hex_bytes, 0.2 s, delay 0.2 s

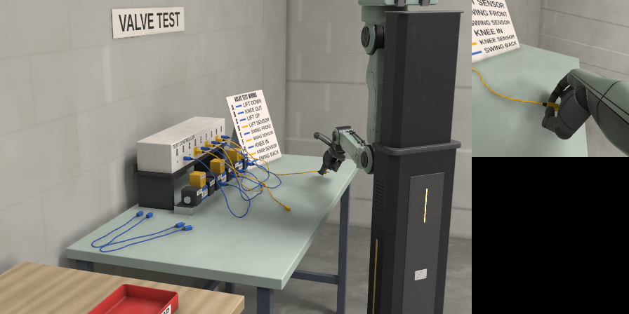R 361 718 2558, -39 91 16, 39 0 92, 2, tips 22 40 128, 25 68 131, 8 54 75, -14 52 67. Base. Camera 748, 0 24 97, 100 1 0

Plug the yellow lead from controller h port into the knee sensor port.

80377D80F72F8179D8FFF8038267E78077D87E6800800800800800800800800800
